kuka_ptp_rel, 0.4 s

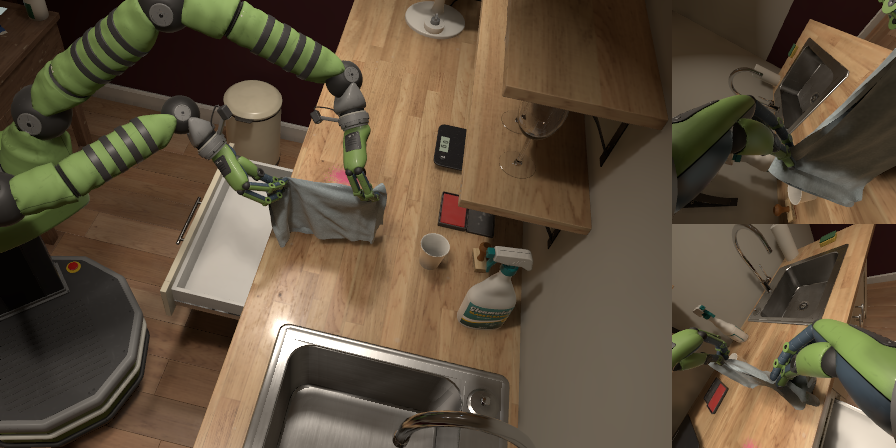R joints -49 105 94 45 29 -76 -31, 442 617 1108, 22 83 -51, 87 -40 -28, 0, tips 11 39 145, 25 43 144, 6 54 145. L joints 48 25 -8 75 52 54 -134, 569 772 1111, 40 29 -87, -76 64 -14, 0, tips 14 -31 147, 23 -45 144, 4 -42 144. Torso joints 525. Camera 1200 160 2098, -48 40 -79, 54 84 10

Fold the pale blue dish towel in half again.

R: PTP_REL {A1 2.21, A2 -3.54, A3 -1.87, A4 0.94, A5 5.22, A6 -5.95, A7 -14.71}
R: GRIP(0.2)
L: PTP_REL {A1 -2.10, A2 -2.44, A3 1.00, A4 4.97, A5 1.95, A6 -3.57, A7 3.33}
